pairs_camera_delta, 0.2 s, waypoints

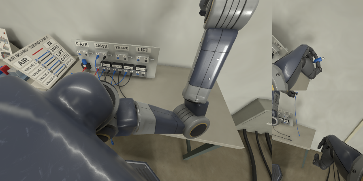R 570 320 47, -28 31 91, 30 -87 39, 10, tips 17 29 106, 18 64 108, 6 44 74, -10 40 66, -21 39 59. L 302 -314 345, 86 -35 38, 51 65 -56, 2, tips 18 -35 105, 18 -58 108, 6 -45 63, -10 -43 56, -22 -42 51. Base. Head 50 50. Camera 1515, 0 -64 -77

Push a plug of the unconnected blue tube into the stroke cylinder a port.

R: position x=+0 y=+0 z=+0 grip=-1 thumb thumb_x=+0 thumb_y=+1 thumb_z=-1 index index_x=+0 index_y=+0 index_z=+0 middle middle_x=+0 middle_y=+0 middle_z=+0 ring ring_x=+0 ring_y=+0 ring_z=+0 little little_x=+0 little_y=+1 little_z=-1 | L: position x=-49 y=+5 z=+23 rotation rx=-1.5 ry=-4.2 rz=-1.7 grip=-1 thumb thumb_x=+3 thumb_y=-20 thumb_z=-11 index index_x=+5 index_y=+20 index_z=-14 middle middle_x=+0 middle_y=+0 middle_z=+0 ring ring_x=+1 ring_y=+0 ring_z=+0 little little_x=+0 little_y=+0 little_z=+0 | base forward=+0 left=+0 turn_left=+0.0 | head pan=-0.1 tilt=+0.0
